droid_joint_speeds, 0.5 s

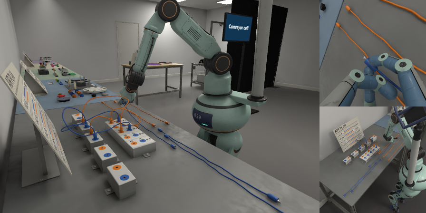R joints 22 38 116 -92 38 -28, 392 -341 62, 2 -71 -71, -3 71 -71, 18, tips 0 28 102, 11 -4 141, -11 -2 142. Torso joints 286. Base. Camera 826 714 390, -53 -79 -30, -83 55 1

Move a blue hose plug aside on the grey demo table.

[0.13, 0.23, -0.18, -0.15, -0.02, 0.10, 0.88, 0.000, 0.000, 0.000, 0.000, 0.000, 0.000, 0.000, 0.000, 0.000, 0.000, 0.000, 0.000, 0.000]
